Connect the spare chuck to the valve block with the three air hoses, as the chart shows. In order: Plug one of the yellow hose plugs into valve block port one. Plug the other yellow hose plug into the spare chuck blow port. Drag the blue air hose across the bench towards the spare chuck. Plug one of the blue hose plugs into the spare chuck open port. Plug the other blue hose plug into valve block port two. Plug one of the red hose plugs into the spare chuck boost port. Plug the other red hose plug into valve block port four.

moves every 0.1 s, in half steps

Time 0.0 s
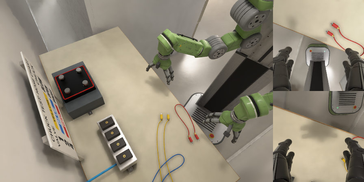C559 R539688392500600500577500437126t518426647i518574647m482574647r482426647e609653410 L607688312500600500422500563126t518574647i518426647m482426647r482574647e673653340

R503498500 L503498500
L507500499500496500500
L517502496498488501500
L529504494498478501500
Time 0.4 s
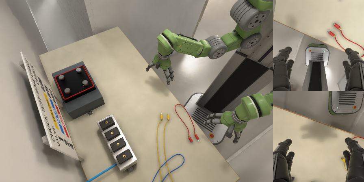C559 R539688392500600500577500437126t518426647i518574647m482574647r482426647e609653410 L609688312499600500419500558126t518574647i518426647m482426647r482574647e674654340

L539506490501470502500e529504504
L545508488500466500500
L545508488500464500500
L542510488502464499500
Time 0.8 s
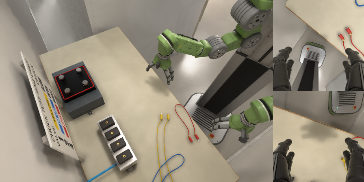C559 R539688392500600500577500437126t518426647i518574647m482574647r482426647e609653410 L617690309499600500406499535126t518574647i518426647m482426647r482574647e681656341

L542510488502464499500
L542510488500464500500
L544508486499464498500
L546508487499464498500
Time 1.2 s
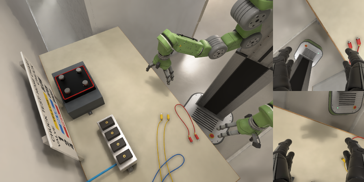C559 R539688392500600500577500437126t518426647i518574647m482574647r482426647e609653410 L626692306499600500400499508126t518574647i518426647m482426647r482574647e687658343

L545508488500464500500
L543510489502464499500
L542508488502464499500
L541506489500468500500
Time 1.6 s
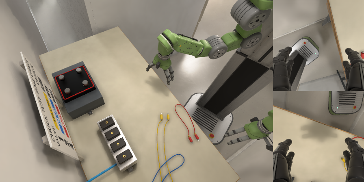C559 R539688392500600500577500437126t518426647i518574647m482574647r482426647e609653410 L635694304499600500402499481126t518574647i518426647m482426647r482574647e693660345

L535506491499472498500
L529504494499478498500
L522502495500484500500
L513502497502490499500
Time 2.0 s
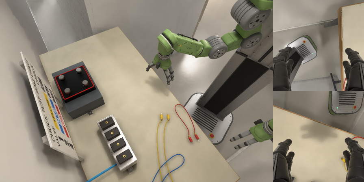C559 R539688392500600500577500437126t518426647i518574647m482574647r482426647e609653410 L640695302499600500406499467126t518574647i518426647m482426647r482574647e697661346

hold
hold
hold
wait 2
L504498502
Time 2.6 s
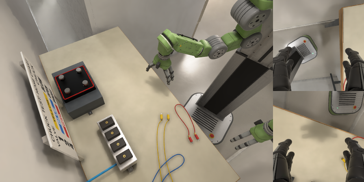C559 R539688392500600500577500437126t518426647i518574647m482574647r482426647e609653410 L640695302500600500406500466126t518574647i518426647m482426647r482574647e697661346

hold
hold
hold
B501498500
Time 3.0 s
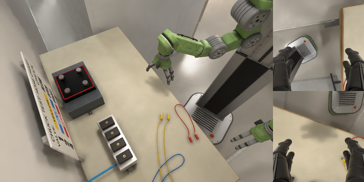C559 R539688392500600500577500437126t518426647i518574647m482574647r482426647e609653410 L641695302500600500406500466126t518574647i518426647m482426647r482574647e697661346

B503493498
B506485496
B508477495
B511470494
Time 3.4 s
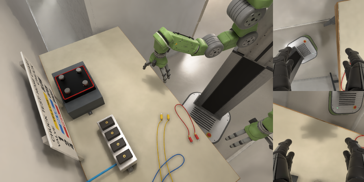C559 R533688396500600500577500436126t518426647i518574647m482574647r482426647e603653413 L633695305499600500406499467126t518574647i518426647m482426647r482574647e690661348

B514464492
B516458490
B518453489
B519448488
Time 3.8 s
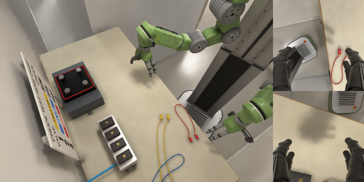C559 R513688407500600500575500434126t518426647i518574647m482574647r482426647e586653421 L610695313500600500405500470126t518574647i518426647m482426647r482574647e671661354

B521444487
B522440486
B523438485
B524436485
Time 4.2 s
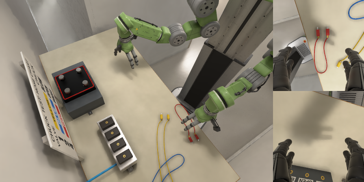C559 R487688423500600500572500430126t518426647i518574647m482574647r482426647e561653434 L580695325500600500403500474126t518574647i518426647m482426647r482574647e643661363

B524436485
B524436485
B523438486
B522440486
